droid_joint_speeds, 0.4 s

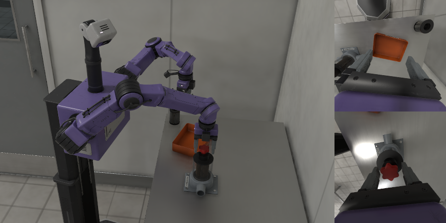R joints 137 -14 32 73 9 -77 136, 527 28 196, 0 0 -100, 97 23 0, 62. L joints 151 79 51 131 -25 -124 90, 357 292 252, 0 0 -100, 6 100 0, 94. Torso joints 819. Base. Camera 776 -1259 1238, -26 80 -55, 95 32 2

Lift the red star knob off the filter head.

[-0.01, 0.02, 0.03, 0.00, -0.06, 0.00, 0.04, 0.76, 0.00, 0.00, 0.00, 0.00, 0.00, 0.00, 0.00, 0.00, 0.000, 0.000, 0.000, 0.000]
